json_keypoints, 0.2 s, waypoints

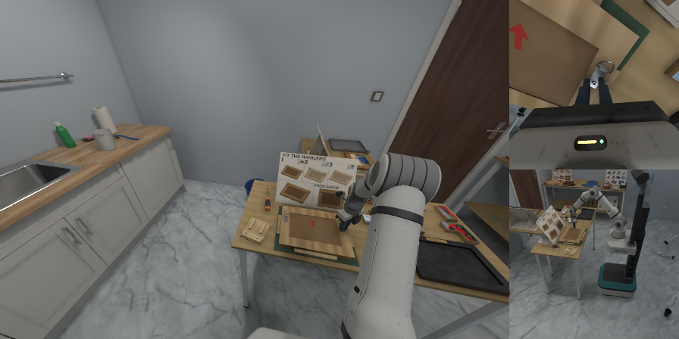R 608 -164 841, 0 0 -100, 54 -84 0, 15. Base. Camera 11 166 1531, 82 15 -55, 18 -98 0
{"arm": {"points": [608.6, -163.6, 961.3, 598.8, -149.0, 841.3, 617.5, -178.4, 841.2]}, "base": [0.0, 0.0, 0.000]}

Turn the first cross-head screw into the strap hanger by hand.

{"arm": {"points": [608.6, -163.4, 961.4, 595.2, -152.1, 841.5, 621.2, -175.2, 841.4]}, "base": [-0.2, 0.0, 0.000]}
